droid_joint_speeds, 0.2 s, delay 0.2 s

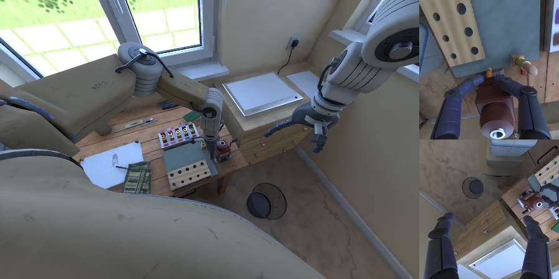R joints 109 11 -100 93 -83 18 81, 390 -124 298, 0 0 -100, 0 100 0, 126, tips 0 -74 146, 0 74 147. L joints 83 9 -119 84 -60 -4 18, 371 139 65, 0 0 -100, 85 53 0, 20, tips 0 19 146, 0 -18 146. Torso joints 563. Base. Camera 84 26 668, 50 20 -84, 37 -93 0

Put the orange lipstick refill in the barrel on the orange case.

[0.00, 0.00, 0.00, 0.00, 0.00, 0.00, 0.00, 0.00, 0.000, 0.000, 0.000, 0.000, 0.000, 0.000, -0.06, -0.03, -0.03, -0.08, 0.04, -0.01, -0.04, 0.84, 0.000, 0.000, 0.000, 0.000, 0.000, 0.000, 0.000, 0.000, 0.000, 0.00]
